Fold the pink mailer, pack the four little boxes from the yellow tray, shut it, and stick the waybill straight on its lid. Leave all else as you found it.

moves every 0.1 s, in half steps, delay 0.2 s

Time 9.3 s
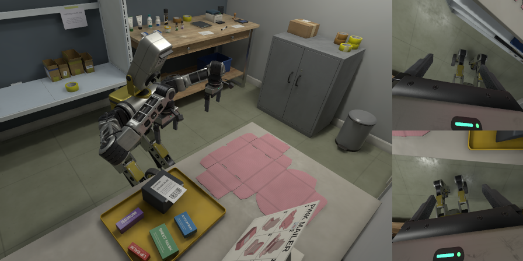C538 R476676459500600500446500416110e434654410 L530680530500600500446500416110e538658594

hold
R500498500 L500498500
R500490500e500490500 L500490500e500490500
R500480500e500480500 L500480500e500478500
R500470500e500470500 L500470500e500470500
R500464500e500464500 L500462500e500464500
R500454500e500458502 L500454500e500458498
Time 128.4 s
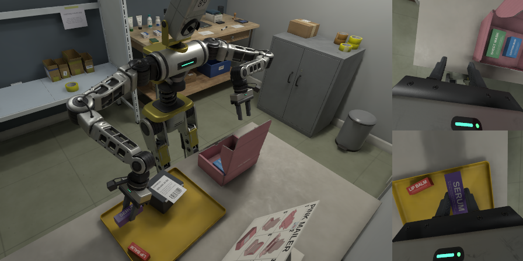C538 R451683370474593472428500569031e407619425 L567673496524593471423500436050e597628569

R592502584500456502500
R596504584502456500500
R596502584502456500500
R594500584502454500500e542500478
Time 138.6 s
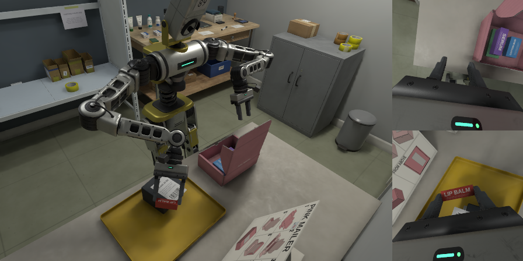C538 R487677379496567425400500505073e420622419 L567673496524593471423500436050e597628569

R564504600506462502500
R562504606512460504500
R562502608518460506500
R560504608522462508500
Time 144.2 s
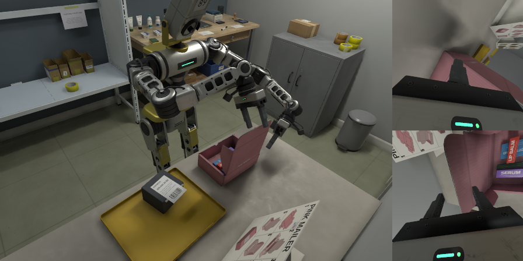C538 R566640427535583458446555564060e481612424 L589689448447564445474426438000e587645543

R490530514494500496478 L450528494
R484524520488500490500 L466512506
R482528522482500486490 L486504504
R486528516474500480490
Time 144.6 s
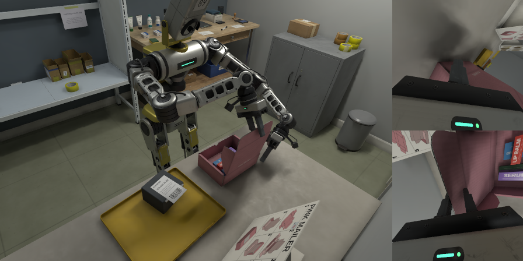C538 R564646429538580454448560561020e479616423 L579695444448564444474426438000e585649542

R490522512466500472495
R492518510456500466495
R496512506450500460500e500504500
R500512506456500462500e520458508
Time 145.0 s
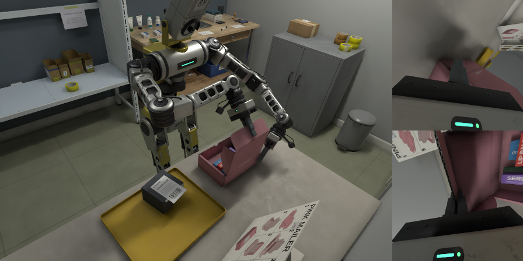C538 R562649432550562440460578547003e476620422 L579696444448565444474426438000e585650543

R502512506466498470500e542404524
R502510504470498476500e566382550
R500510500472500478500e578396572
R500510498472502478500e584430584
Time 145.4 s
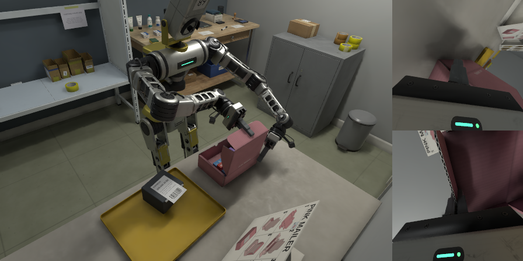C538 R561650433563521425487598516003e485604427 L578696444448565444474426438000e585650543

R498504498476502482537e568460574
R496488502494500496500
R490472510514500512536
R478464524532502526500
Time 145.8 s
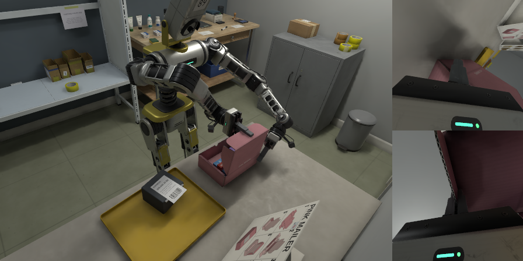C538 R561650433565502424499600501040e497593441 L579696444447564444474426438000e585650543

R470460534540502534505e432422488
R476458528544500538500
R488458516544500538500
R500456502546500538500
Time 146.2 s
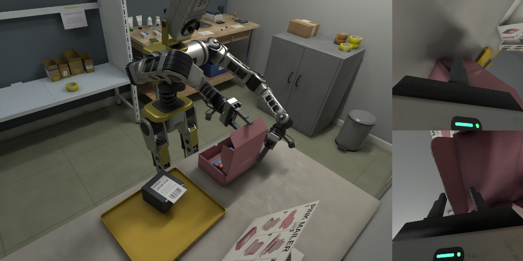C538 R555642439559537428476593528056e483578437 L578696444447564444474426438000e585650543

R508456492546500536504
R512462484546500536500
R518476476546500538500
R528494466544500538500
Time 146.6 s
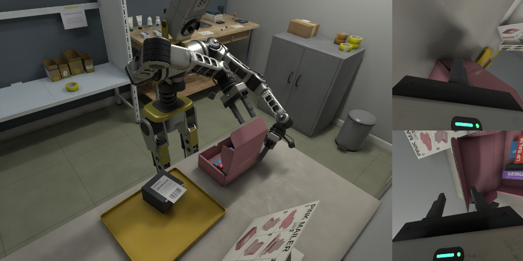C538 R557632438544573447453569556060e471573434 L578696444447564444474426438000e585650543

R538512462542500536500
R550526472538500532500
R558536488532498526495
R560544508524498518500
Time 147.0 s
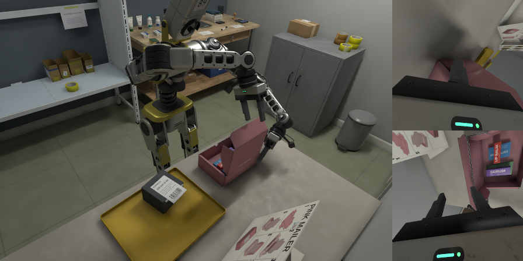C538 R565634431521594474439533572060e482581435 L578696444448565444474426438000e585650543

R556546520514500512500
R536530516
R512510506500502500500
hold
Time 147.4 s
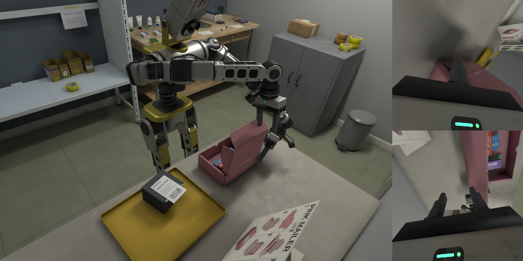C538 R576642434510599487436517575055e498591443 L579696444448564444474426438000e585650543

hold
hold
hold
R500498498
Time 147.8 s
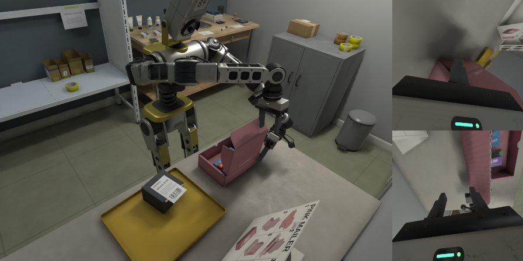C538 R576642434511598486437517575055e498591443 L578696444447564444474426438000e585650543

R500498496
hold
hold
hold
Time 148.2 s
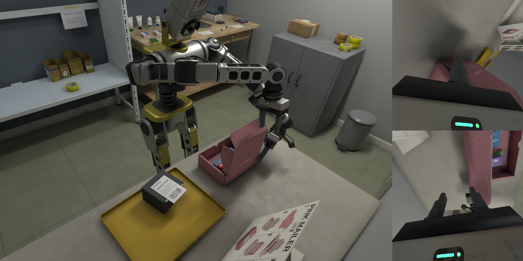C538 R576642433511598486437518575055e498591443 L578696444447564444474426438000e585650543

R490512514508498506500
R478524526516496512500
R478538524518498516500
R480548520518500516483
R480548522514500514500
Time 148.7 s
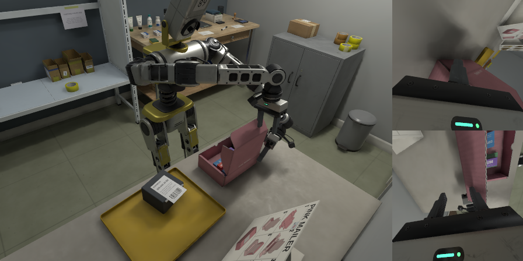C538 R573645437506600494435508575055e498594442 L578696444448564444474426438000e585650543

R478540524510500510500
R470528532504500504500
R464522540498500498504
R458518546494500496500
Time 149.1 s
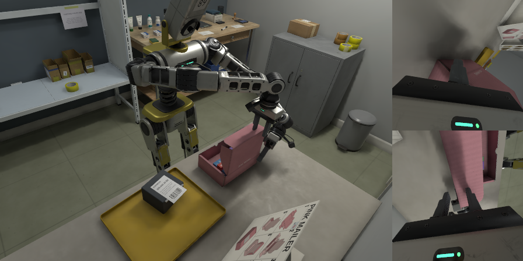C538 R567653444497600504435495576038e497597439 L578696444448564444474426438000e585650543

R456520548494500496506e464476478
R458528546
R460538544496500498507
R462548542492500494500
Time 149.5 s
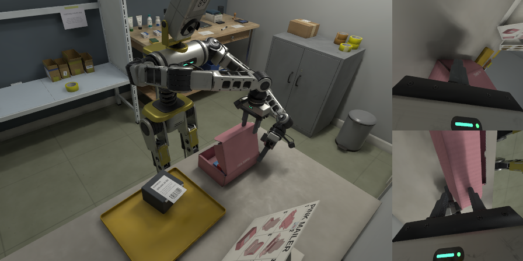C538 R559656452500600501435499576048e490592434 L578696444447564444474426438000e585650543

R468552538488500490500
R476550530480500484500
R486546520470500476500
R492540510464500472500
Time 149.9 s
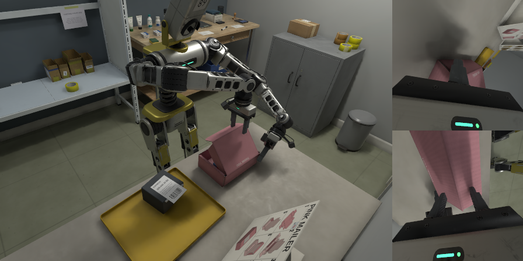C538 R552666461505600493435509575055e487591433 L578696444447564444474426438000e585650543

R498534502464500470490
R502526498466500470500
R506520496468500472494
R506516494472500476500
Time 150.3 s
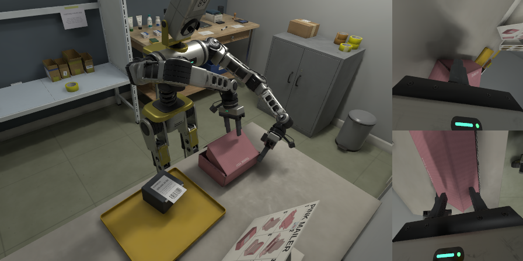C538 R550675464529590466441544568046e491587438 L579696444448564444474426438000e585650543

R504516494480500482500
R504510494488502490500
hold
R504502494
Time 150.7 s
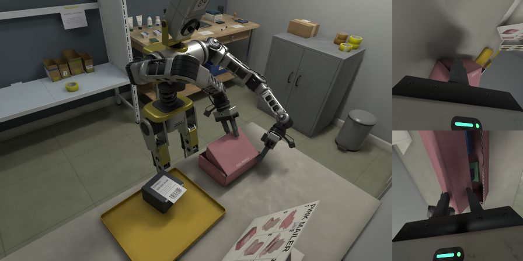C538 R550678464540579454448561560040e497588443 L579696444448565444474426438000e585650543

hold
R504502494500500500493
R502508496e504500506
R502514500498500500490e510506508
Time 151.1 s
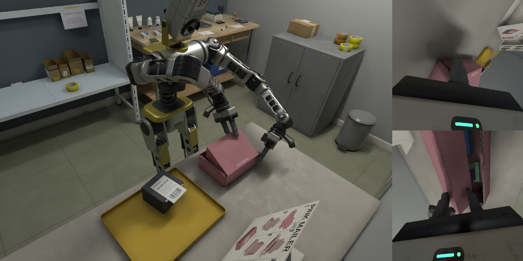C538 R550678464540579454448561560038e497589443 L579696444448565444474426438000e585650543

R500518504e512514506
R494520506502502500536e510516504
R478516522512500510500
R462510534520500518500
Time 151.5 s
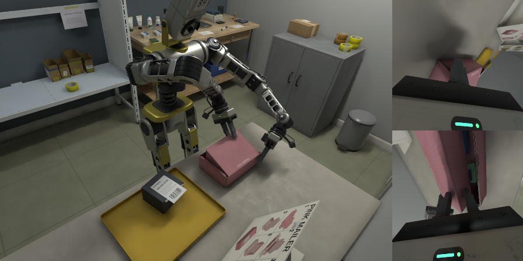C538 R548682466539580455447560560051e498590444 L579696444448564444474426438000e585650543

R472522522
R492540504502500500500 L506496498
R502548496496500498500 L532476498500498500500
R504540496496500498500 L552450504500496500500
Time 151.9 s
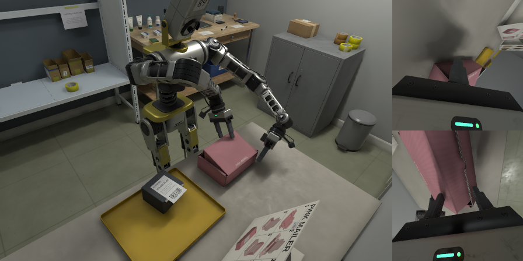C538 R544687469535585460444553564067e498593442 L579695444447565445474426438000e585649543

R502530498 L548432536
R500522500500500500503 L528426570
R500512500500502500500 L500434592
R498498500500502500496 L478450596
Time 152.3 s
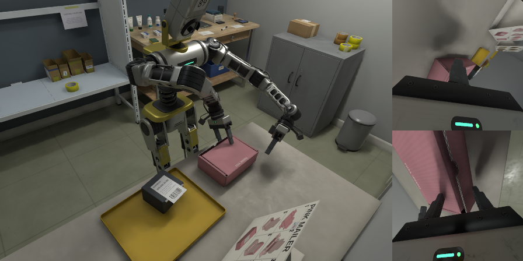C538 R544694469536584459444554563070e501598443 L588680454449565443475426438000e590644551

R488468498500500500500 L472462582
R474440498e472446492 L476472564
R452434498 L484484536
R438442498 L494494512
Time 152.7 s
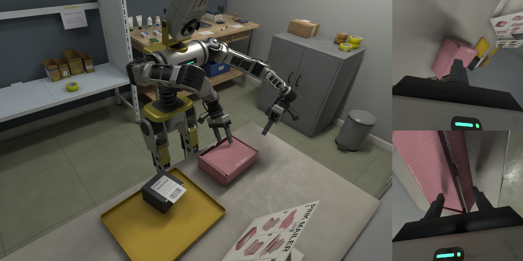C538 R540685468536584459445554563066e498593442 L582673471449565443475426438000e594641571

R440458496
R454470496
R476484498
R492494500
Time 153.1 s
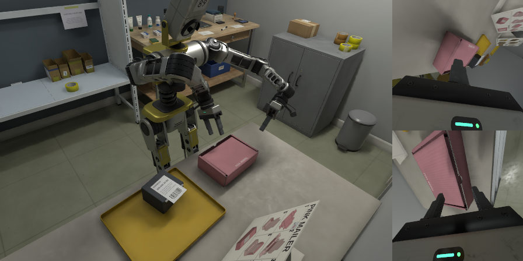C538 R529676468536584459445554563066e490585439 L582672471449565444475426438000e594640572

hold
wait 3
R500502500
hold
hold
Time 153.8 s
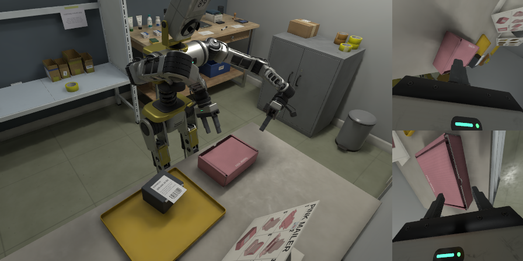C538 R528676468536584459445554563066e489584438 L582672471448565444475426438000e594640572

hold
R496498474500524494503
R492494448502546490496e484502486
R490492438502554488500e478500480
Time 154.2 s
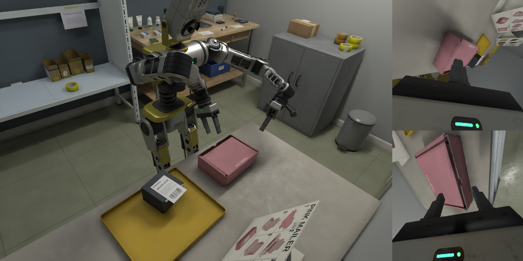C538 R528676464533583455454556569066e489584438 L582672471448565444475426438000e594640572

R488492438502556488500e478502482
R486494438500556488500
R488492438498556488497
R488490438496556488500
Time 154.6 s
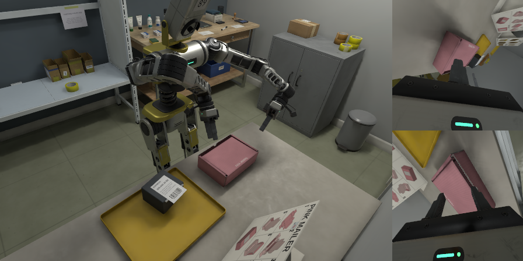C538 R526675452521582446486557581062e484585434 L582673471448565444475426438000e594640572

R488488440496554490500
R488488440494554490500
R488490440494556490496e492502494
R488492440492556490500
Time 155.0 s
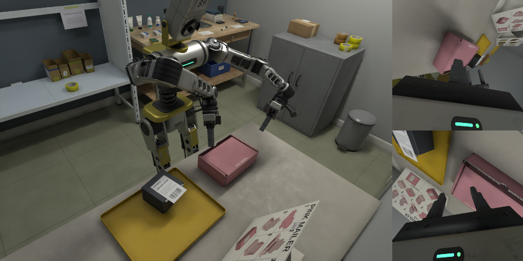C538 R523672437501579438530559575055e481587431 L582672471448565444475426438000e594640572

R488492442490554492500
R486492442490554494500
R486490442490554494496
R486490444488554496500
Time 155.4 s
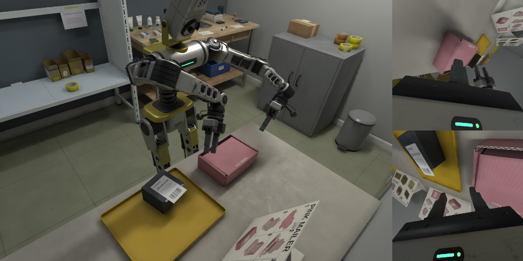C538 R521670426482575437557560556055e480588429 L582672471449565444475426438000e594640572

R486490444488554498500
R488490444488554498500
R488490444486556500496
R488490446486556502500
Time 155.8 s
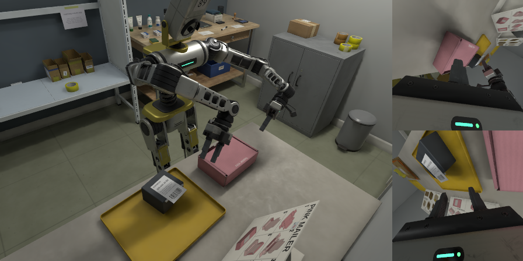C538 R517668412456570444577562517047e481592428 L582672471449565444475426438000e594640572

R486490448488554502500
R484490448488554504500
R486490448488554506496
R488492452490550506500
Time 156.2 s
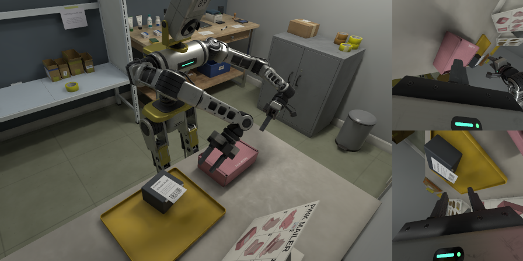C538 R514666400433564462574564479043e485598429 L582672471449565444475426438000e594640572

R490492456490548506500
R494494470492532504500
R498498488496512500500
R500498496
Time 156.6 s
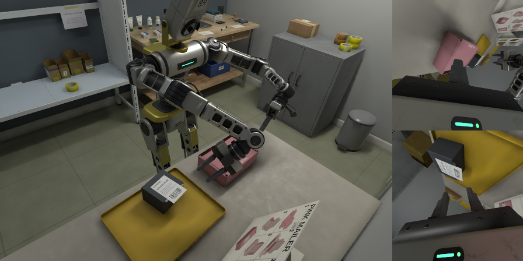C538 R513665393423560479562565456043e492609432 L582673471449565444475426438000e594640572

R500498498500500500500
hold
hold
R478528496
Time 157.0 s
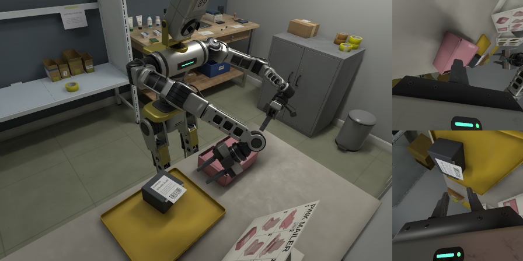C538 R513664393423560480562565455043e493609432 L582672471448565444475426438000e594640572

R454554492
R440572488
R438574486
R438566486
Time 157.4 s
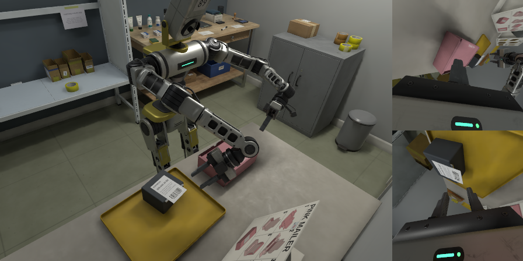C538 R503676391423560480562565455043e487611428 L582672471448565444475426438000e594640572

R442550484500500498500e456516474
R454534486e462516478
R468522490e474506488
R484512496
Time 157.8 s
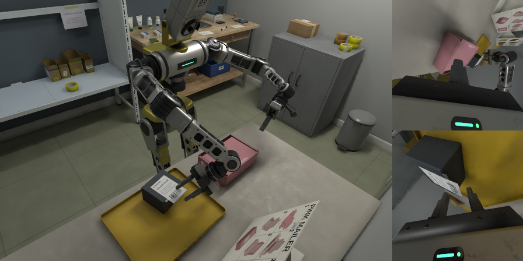C538 R491686387423561480562564455043e478615422 L582672471448565444475426438000e594640572

hold
hold
R500500500500500500472
hold
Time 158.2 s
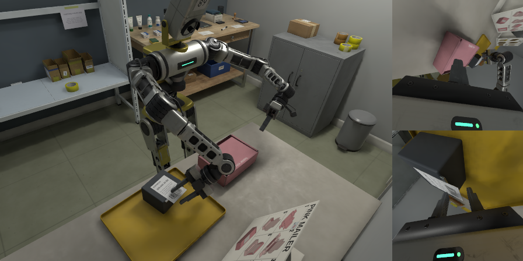C538 R490687387423561480562564455043e476615422 L582673471448565444475426438000e594640572

hold
hold
R498508502500500500492
R498500502500500498491
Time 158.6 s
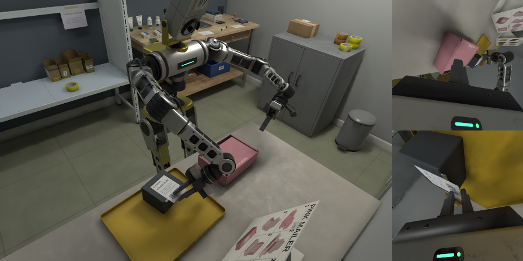C538 R491685387422560479562565455014e477614422 L582672471448565444475426438000e594640572

R498500504502502498493
R498502504502502496494
R498506502
R504486498
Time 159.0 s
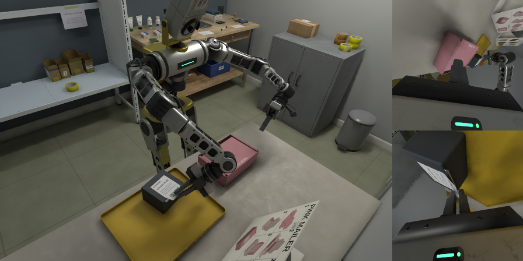C538 R491683387422559479561565455007e477613422 L582673471448565444475426438000e594640572

R512460494
R532440482498500496500
R546432478
R550432476
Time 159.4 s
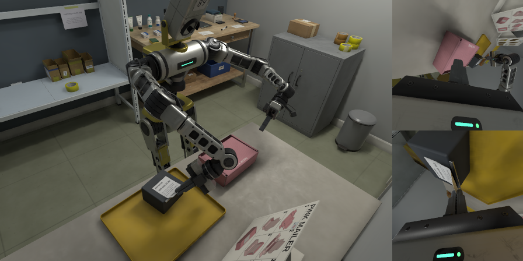C538 R495674385423560480562564455001e477609422 L582672471448565444475426438000e594640572

R546438476
R528464484
R510488494
hold
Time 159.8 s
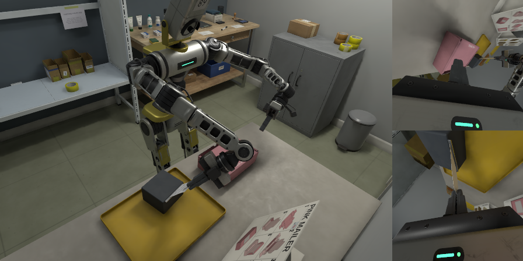C538 R503663381423561480562564455001e485609427 L582672471449565444475426438000e594640572

hold
R508480508
R516456512500496500500
R510438502500476504500
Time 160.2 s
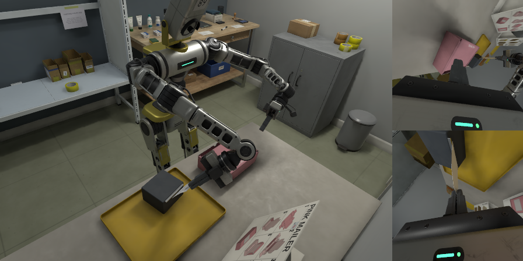C538 R504660381423561480562564455001e486608427 L582672471448565444475426438000e594640572

R498432486502456506500
R490428476504448508500
R494426474502446508500
R504428478502444508500
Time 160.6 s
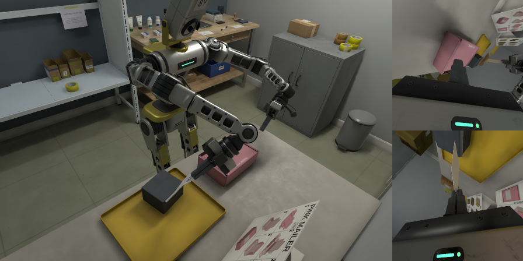C538 R503645378431557457570568478001e478594426 L582672471448565444475426438000e594640572

R510434482502444508500
R516450486500446508500
R522466492498446508500
R528474496498444508500e452484496
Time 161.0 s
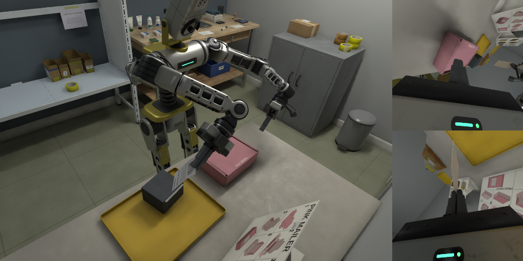C538 R506633375448555434570571504001e467582426 L582672471448564444475426438000e594640572

R530478500498444508500e446498488
R534482506498444508500e446508486 L500500500
R538484514496444508500e448516484
R542488524494446506500e454514488
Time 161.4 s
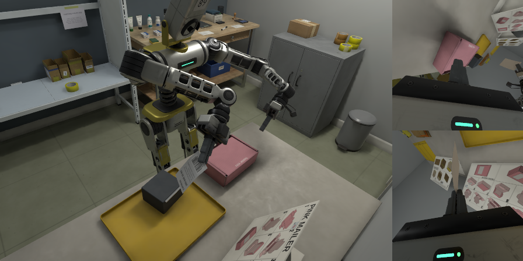C538 R512628375477551417557576531001e456580424 L582672471448565444475426438000e594640572

R544494532494446506500e460504494
R546498538494444506500e462500498
R544502544494444504500e460500500
R542508554494444504500
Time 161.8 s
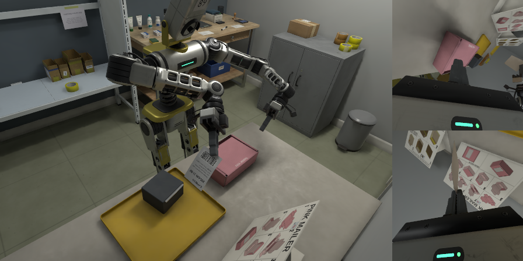C538 R522627382511547412537580547001e447582423 L582672471448565444475426438000e594640572

R542510564494444504500e462522492
R540518576492444502500e466536486
R536524584492446500500
R532528588492446502500
